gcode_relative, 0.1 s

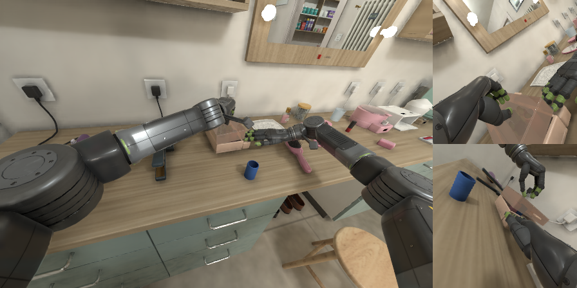R 648 -394 771, 16 32 -93, 41 84 35, 30, tips 56 104 74, 26 143 97, 4 154 102, -17 145 97, -40 124 84. L 717 -243 906, 47 -33 -82, -67 47 -57, 15, tips 15 -32 124, 21 -62 126, 4 -62 125, -12 -62 122, -28 -65 109. Camera 237 -30 1179, 74 -27 -61, -28 -96 8

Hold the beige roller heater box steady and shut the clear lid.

T1 G91 G1 X0.0 Y0.0 Z0.0 A0.0 B0.0 C0.0 S26.1
T2 G91 G1 X0.6 Y-1.8 Z-1.9 A0.0 B0.0 C0.0 S16.1
